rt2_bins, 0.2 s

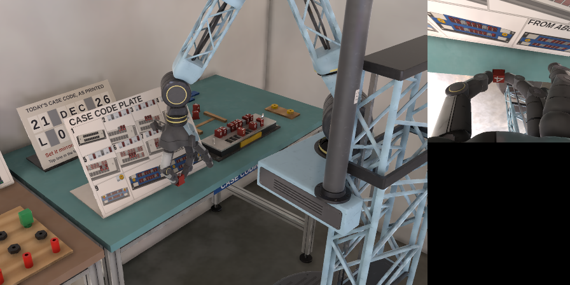R 377 359 71, 1 0 -100, 17 -99 0, 19, tips 0 -22 176, 30 106 170, 0 20 178, -30 107 170. Base. Camera -608 1047 830, 67 -56 -48, -64 -77 0

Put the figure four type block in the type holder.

0 139 93 138 129 129 133 248 128 128 128 128 124 130 128 128 129 128 124 130 128 128 128
